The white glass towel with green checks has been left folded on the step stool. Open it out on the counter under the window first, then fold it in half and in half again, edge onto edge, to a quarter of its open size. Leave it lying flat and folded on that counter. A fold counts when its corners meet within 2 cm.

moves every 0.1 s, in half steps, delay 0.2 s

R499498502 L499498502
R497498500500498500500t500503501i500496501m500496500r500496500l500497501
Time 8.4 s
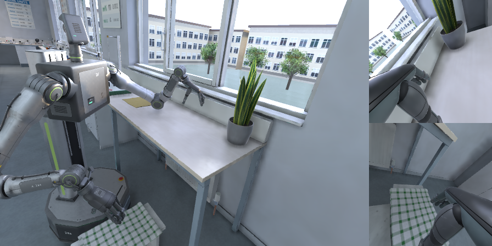C524 R427685392500600500600500492114t518487647i525624648m505625649r485625645l467623622e317636377 L523599565500600500400500508114t518513647i525376648m505376649r485375645l467377622e454611597

R493500499500492500500t500507501i500493501m500493500r500493500l500495503
R484504497500484500500t500510501i500490501m500490500r500490500l500493504
R474506497500474500500t500511500i500490500m500489500r500490500l500494503
R467510496501466498500t500511500i500490500m500489500r500489500l501494503
R464510493500460497500t500510500i500490500m500489500r500489500l500494502
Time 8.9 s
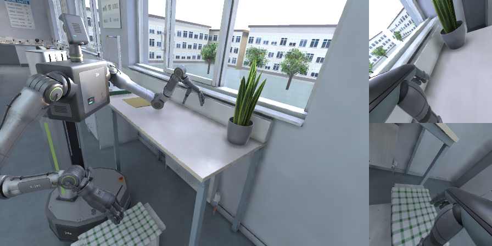C524 R426685391500600500600500496105t518494648i525616650m505618649r485618645l466619625e316634375 L523599565500600500400500508114t518513647i525376648m505376649r485375645l467377622e454611596

R462512492501458498500t500511500i500490500m500489500r500489500l500494502
R462512492500458500500t500511500i500490500m500489500r500489500l500492502
R462512492500458500500t500510500i500490500m500489500r500489500l500491501
R461512494501458498500t500510500i500490500m500489500r500489500l500490500
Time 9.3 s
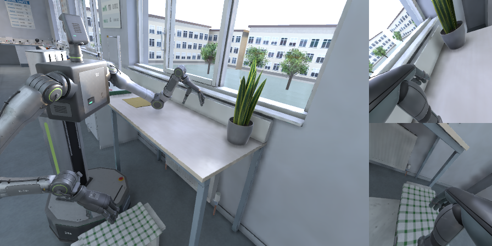C524 R420688390500600500598500519078t518507648i525603650m505604649r485604645l467609629e311627370 L523599565500600500400500508114t518513647i525376648m505376649r485375645l467377622e454611596

R461512494501458498500t500508500i500496500m500495500r500495500l500490500
R461514494501458498500t500502500i500496500m500496500r500496500l500495500
R467522493500460500500t500502500r500499500l500496500
R471534494500466500500t500505499i500494499m500497500
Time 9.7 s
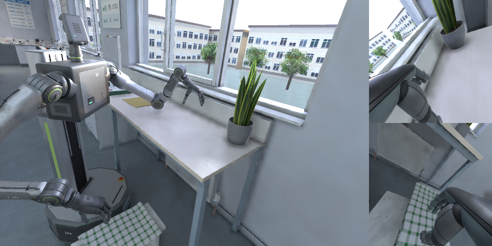C524 R413690389501600500590499544054t518520648i525592650m505591649r485592645l467596630e309620366 L523599565500600500400500508114t518513647i525376648m505376649r485375645l467377622e454611596

R478554498500476500500t500501500i500499500m500499500
R486574498500486500500
R493576499500492500500t500498500i500502500m500501500
R497562500
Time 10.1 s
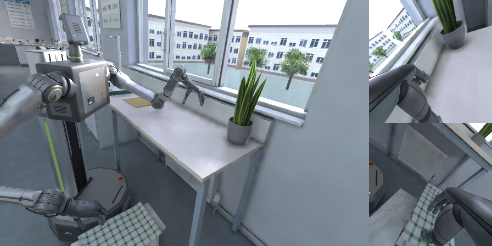C524 R408696387501600500578499562047t518523648i525588649m505589649r485591645l467593630e308621367 L523599565500600500400500508114t518513647i525376648m505376649r485375645l467377622e454611596

R499538502
hold
hold
hold
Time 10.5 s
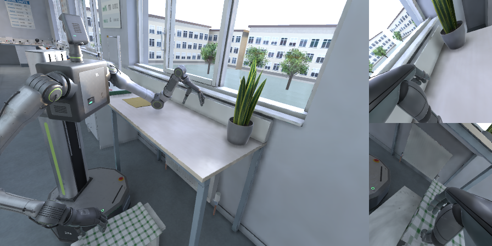C524 R408708387501600501576498565050t518521648i525590649m505590649r485591645l467593630e310630374 L523599565500600500400500508114t518513647i525376648m505376649r485375645l467377622e454611596

R499498502
hold
hold
R497496503
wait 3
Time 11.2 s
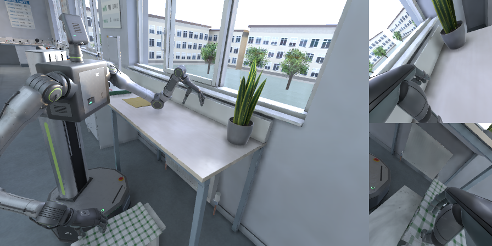C524 R407709387501600501576499565050t518521648i525590649m505590649r485591645l467593630e310630374 L523599565500600500400500508114t518513647i525376648m505376649r485375645l467377622e454611596

R496504502
R495510503
R491518505
R489522507
R489522507
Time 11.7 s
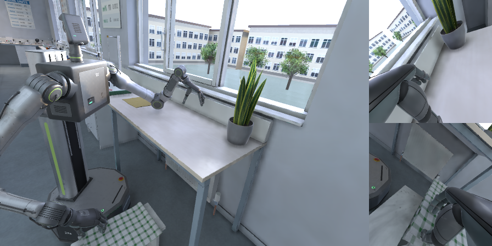C524 R407710388501600501576499565050t518521648i525590649m505590649r485591645l467593630e310630375 L523599565500600500400500508114t518513647i525376648m505376649r485375645l467377622e454611596

R492516506
R495508506
R497502503
hold
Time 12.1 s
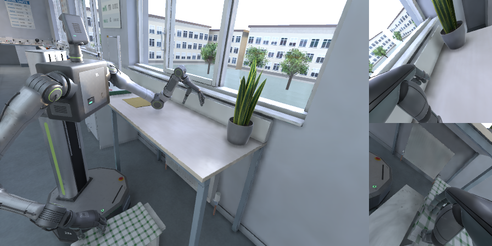C524 R405714389501600501576499565050t518521648i525590649m505590649r485591645l467593630e309633378 L523599565500600500400500508114t518513647i525376648m505376649r485375645l467377622e454611596

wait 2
R499500502t500501500i500499500m500499500r500499500l500498500
R499502502r500496500l500496500
Rt501515498i500492499m500496499r500494500l500494500
Rt502530493i500484497m500492498
Rt503539488i499479495m500489497r500496500l500497500
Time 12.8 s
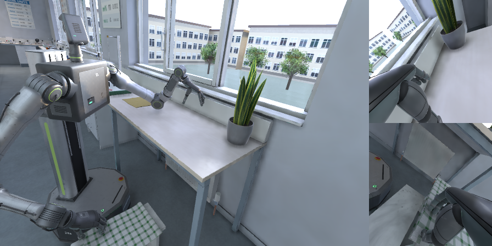C524 R405714389501600501576499565049t518522648i525589649m505589649r485589645l467591630e309633378 L523599565500600500400500508114t518513647i525376648m505376649r485375645l467377622e454611596

Rt502525492i499485497m500490498r500495500l500495500
Rt498478506i500510503m500503502r500501500l500502500
Rt498468510i501516504m500508503r500504500l500504500
Rt498472507
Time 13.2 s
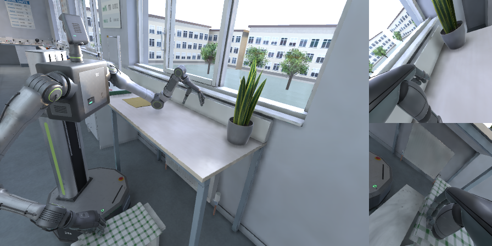C524 R405715389501600501576499565000t520557639i524570645m505578646r485583645l467585630e309633378 L523599565500600500400500508114t518513647i525376648m505376649r485375645l467377622e454611596

Ri501508501
Rt500492501m500501500
Ri500504501
Rt500495501i500501500m500499500r500498500l500499500
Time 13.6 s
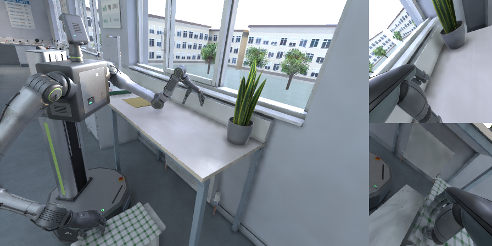C524 R405714389501600501576499565038t518529648i525585649m505586649r485587645l467589630e309633378 L523599565500600500400500508114t518513647i525376648m505376649r485375645l467377622e454611596

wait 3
Ri500499500
Rt500503500i500497500m500496500r500496500l500496500
Rt500505500i500495500m500495500r500495500l500494500
Rt500505500i500495500m500495500r500495500
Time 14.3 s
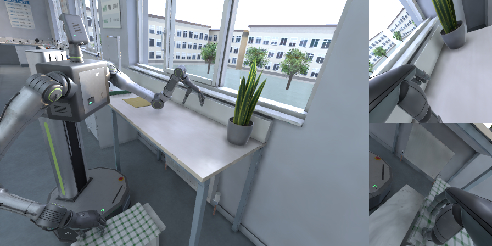C524 R405714389501600501576499565041t518526648i525586649m505585649r485585645l467588630e309633378 L523599565500600500400500508114t518513647i525376648m505375649r485375645l467377622e454611596

Rt500505500i500495500m500495500r500495500l501495500
Rt500505500i500495500m500495500r500495500l501495500
Rt500505500i500494500m500494500r500495500l500495500
Rt500506500i500494500m500494500r500495500l500495500
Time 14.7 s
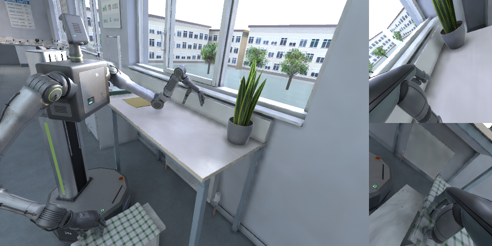C524 R405714389501600501576499565032t518530648i525582649m505579649r485579645l467582630e309633378 L523599565500600500400500508114t518513647i525376648m505376649r485375645l467377622e454611596

Rt500506500i500494500m500494500r500495500l500495500
Rt500506500i500493500m500494500r500495500l500495500
Rt500506499i500493499m500494499r500495500l500495500
Rt500507499i500492499m500494499r500495500l500495500
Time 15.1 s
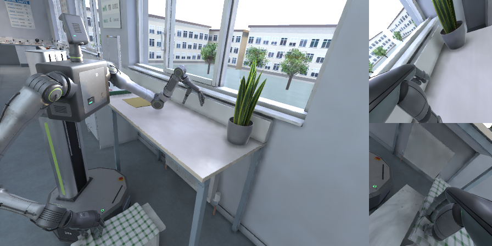C524 R405714389501600501576499565020t518536649i525576650m505572650r485573645l467576630e309633378 L523599565500600500400500508114t518513647i525376648m505376649r485375645l467377622e454611596

Ri500492499m500494499r500495500l500495500
Rt500505500m500495500r500495500l500495500
Rt500504500i500494500m500495500r500495500l500495500
Rt500505500i500494500m500495500r500495500l500495500
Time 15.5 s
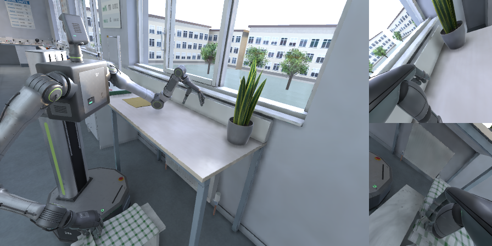C524 R405714389501600501576499565007t518542648i525569650m505566649r485567645l467569630e309633378 L523599565500600500400500508114t518513647i525376648m505376649r485375645l467377622e454611596

Rt501507500i500494500m500494500r500494500l500495500
Rt501508499i499492498m500494499l501495500
Rt501512496i499492497m500496498
Rt503529489i498483494m501491496
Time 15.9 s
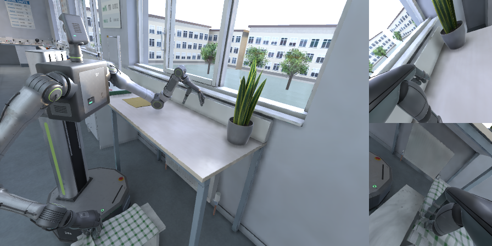C524 R405714389501600501576499565002t517543649i526564650m505562650r485560645l467563630e309633378 L523599565500600500400500508114t518513647i525376648m505376649r485375645l467377622e454611596

Rt506542480i497476490m501488494
Rt506545477i497474488m501487493
Rm501487493
hold
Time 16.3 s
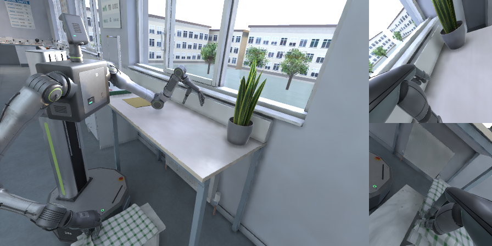C524 R405714389501600501576499565000t517545649i526561650m505560650r485558645l468560630e309633378 L523599565500600500400500508114t518513647i525376648m505376649r485375645l467377622e454611596

hold
Rt507544478
hold
R502492501i497474488
R505482504
R506466508
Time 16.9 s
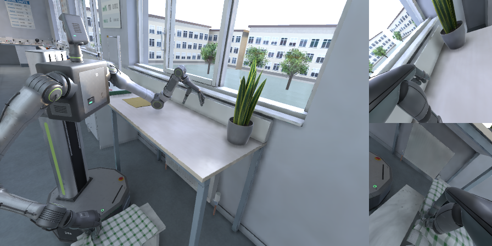C524 R405714389501600501576499565000t517547649i526562650m502559649r485558645l468560630e309633378 L523599565500600500400500508114t518513647i525376648m505376649r485375645l467377622e454611596

R509452511
R511444512
R513442513
R511448512
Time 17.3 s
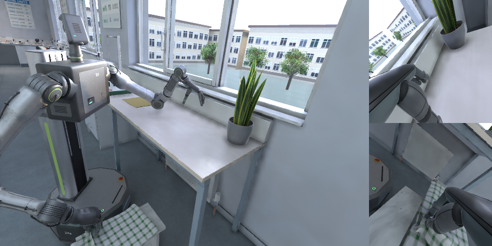C524 R407708390501600500576499565000t517547649i525562650m502559649r485557645l468560630e309631376 L523599565500600500400500508114t518513647i525376648m505376649r485375645l467377622e454611596

R509456511
R505470507
R502482504
R500492503
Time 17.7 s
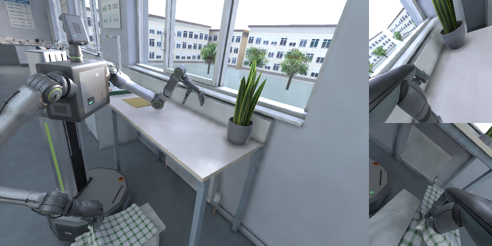C524 R409700392501600500576499565000t517547649i525562650m502559649r485557645l468560630e309627372 L523599565500600500400500508114t518513647i525376648m505375649r485375645l467377622e454611596

hold
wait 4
R493512496
R488526490
R482542485
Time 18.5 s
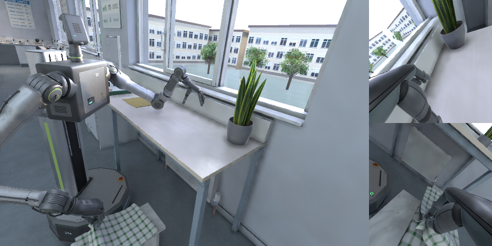C524 R409699392501600501576499565000t517547649i525562650m502559649r485557645l468560630e309626371 L523599565500600500400500508114t518513647i525376648m505376649r485375645l467377622e454611596

R479550482
R477554484
R479552485
R486544491
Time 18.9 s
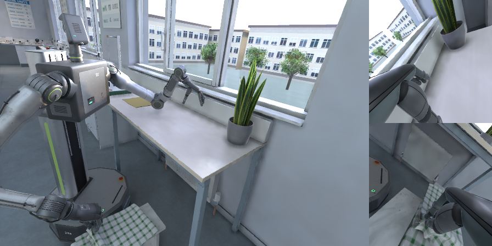C524 R407705390501600501576499565000t517547649i525562650m502559649r485557645l468560630e308628373 L523599565500600500400500508114t518513647i525376648m505376649r485375645l467377622e454611596

R493532496
R497518500
hold
hold
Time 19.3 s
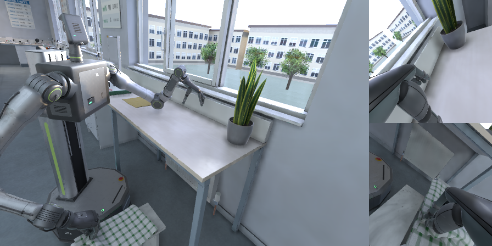C524 R404713388501600501576499565000t517547649i525562650m502559649r485557645l468560630e308632377 L523599565500600500400500508114t518513647i525376648m505376649r485375645l467377622e454611596

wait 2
R496504499t506540480i497476489m504490494r500501500l499501500
R493502496t504521490i499491496m503501498r499508501l499508501
R491504495t501493498i499512500m500518501r500519501l498522501
R491504495t500479500i499521500m500523500r500522500l500524500
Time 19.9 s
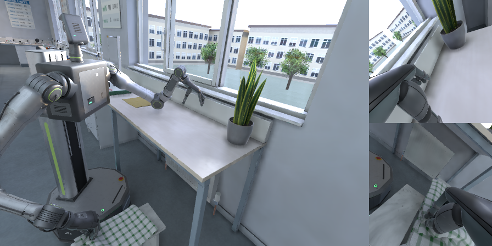C524 R404714388501600501576499565000t517547649i526562650m503559649r485558645l467560630e308632377 L523599565500600500400500508114t518513647i525376648m505376649r485375645l467377622e454611596

R491502495t501475501i499521500m501522500l501515500
R492500494i499522498m502518499r500510499l501510499
R493500496t500493500i499517498m501512499r500507499
R493500496t500499500i500513498m500502500
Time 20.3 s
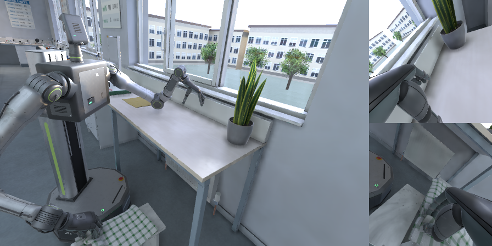C524 R403714387501600501576499565029t518532648i525577650m504581649r485579645l467583631e307631377 L523599565500600500400500508114t518513647i525376648m505376649r485375645l467377622e454611596

R493498496t500501500i500506499m499497501r500503500
R493498496t500510499i500500501m499500501l501501500
R494498495t501521496i500490501m500498500
R494498495t502531491i500483499m500495498
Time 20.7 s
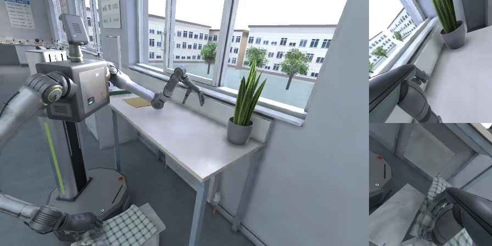C524 R402714386501600501576499565048t518525648i524594647m505589649r485586644l467588630e307630376 L523599565500600500400500508114t518513647i525376648m505376649r485375645l467377622e454611596

R494498495t503526491i500484498m500493498
R493498496t501511497i500491499r500497500l500497500
R494496498t499496503i500499501m500498500r500496500l500495500
R494496498t498489506i500503502m500500501r500495500
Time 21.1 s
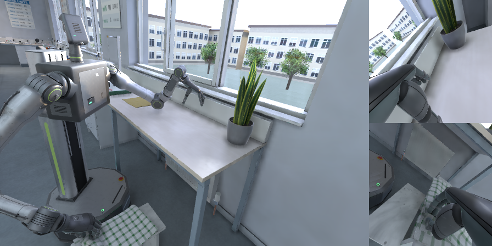C524 R401714385501600501576499565010t520554641i524580647m505584648r485586645l468589630e306629376 L523599565500600500400500508114t518513647i525376648m505376649r485375645l467377622e454611596

Rt499489505m500500501r500496500l500496500
Rt499492503r500496500l500497500
Rt499481503i501503501m500500501r500502500l500502500
Rt499481502i501507501m500503501r500506500l500506500
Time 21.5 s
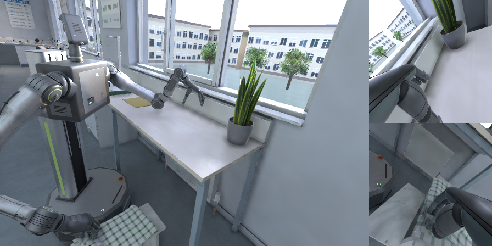C524 R400714384501600501576499565016t519547645i524580649m505583648r485581645l468584630e306629375 L523599565500600500400500508114t518513647i525376648m505376649r485375645l467377622e454611596

Ri501507501
Ri501507500
hold
Ri500503500
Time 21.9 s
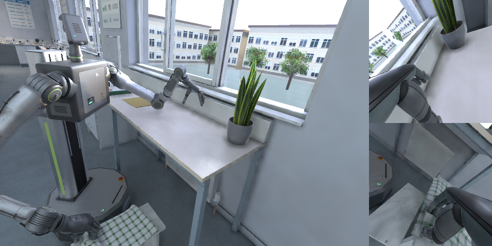C524 R400714384501600501576499565038t518528648i525585649m505585649r485585645l467588630e306629375 L523599565500600500400500508114t518513647i525376648m505376649r485375645l467377622e454611596

hold
R500498503t500502500i499499500m500497500r500498500l500498500
R502494504i500496500r500497500l500497500
R503490505i500495500
R505486507t500504500i500498500r500496500l500496500
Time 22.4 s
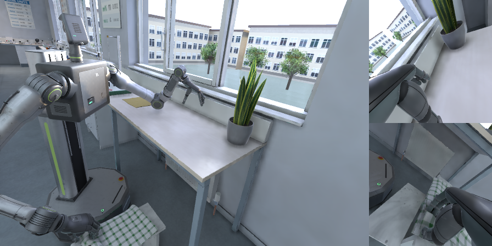C524 R400714384501600501576499565041t518527648i525587649m505584649r485585645l467588630e306629375 L523599565500600500400500508114t518513647i525376648m505376649r485375645l467377622e454611596

R505486507t500499500r500499500l500499500
Rt500499500i500499500m500501500r500501500l500501500
Rt500499500m501500500l500501500
Rm501500500r500501500l500501500
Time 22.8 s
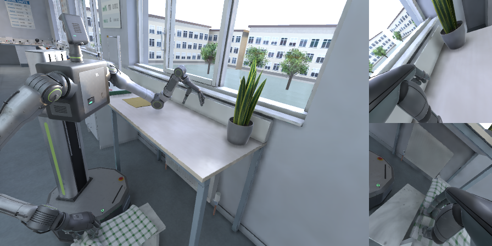C524 R401712385501600501576499565036t518529648i525584649m505583649r485582645l467584630e306628375 L523599565500600500400500508114t518513647i525376648m505376649r485375645l467377622e454611596

Rm500499500
Rm499500500
R500498500
R501502498
R503506500
R503508500
R503508500
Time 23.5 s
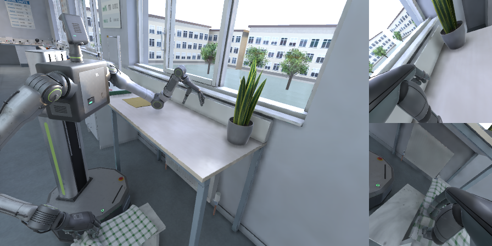C524 R401712385501600501576499565036t518529648i525583649m504583649r485584645l467586630e306628375 L523599565500600500400500508114t518513647i525376648m505376649r485375645l467377622e454611596

hold
hold
hold
R499500502
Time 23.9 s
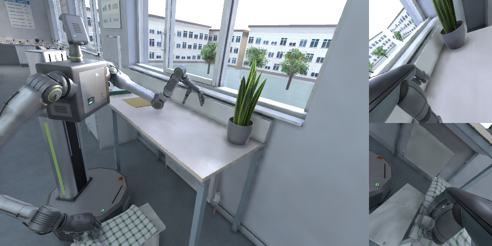C524 R402714385501600501576499565036t518529648i525583649m504583649r485584645l467586630e307630375 L523599565500600500400500508114t518513647i525376648m505376649r485375645l467377622e454611596

hold
R499502502
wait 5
Rm501500500
Ri499501500
hold
hold
R497500497t500496500i500505501m500505500r500504500l500504500
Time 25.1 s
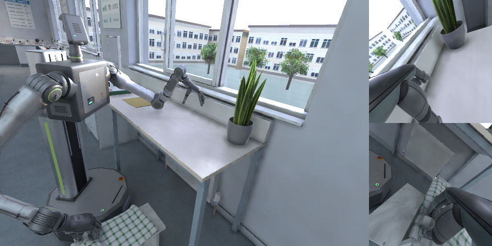C524 R402714385501600501576499565036t518529648i525582649m505583649r485584645l467586630e307630376 L523599565500600500400500508114t518513647i525376648m505376649r485375645l467377622e454611596

R495500496t500493500i500510500m500509500r500507500l500508500
R493500496t500490500i500514500m499513500r500510500l500510500
R493500496i500513500m499512500r500507500
R493500496i501509500m499509500
R493498496
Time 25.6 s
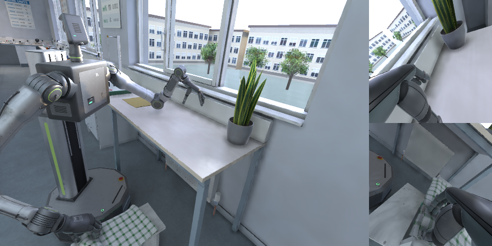C524 R401714384501600501576499565050t517523648i524590649m505591649r485590645l467593630e307629375 L523599565500600500400500508114t518513647i525376648m505376649r485375645l467377622e454611596

R494500498m500502500
R494500498t500502500i500502500m500503500r500499500l500499500
Rt501508499i500496500m500498500
Rt501516498i500491500m500495500
